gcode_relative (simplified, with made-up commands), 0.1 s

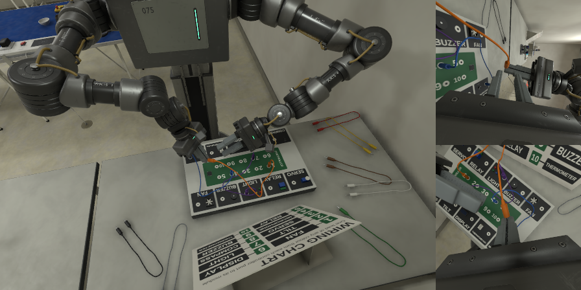R 459 63 180, 20 37 -91, 88 -48 0, 2. L 447 128 205, 28 -88 -37, -14 -42 90, 27. Base. Camera 862 130 831, -57 -2 -82, 5 100 -6

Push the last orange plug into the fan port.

T1 G91 G1 X0.0 Y0.0 Z0.0 A0.0 B0.0 C0.0 S0.0
T2 G91 G1 X0.9 Y-0.3 Z-2.0
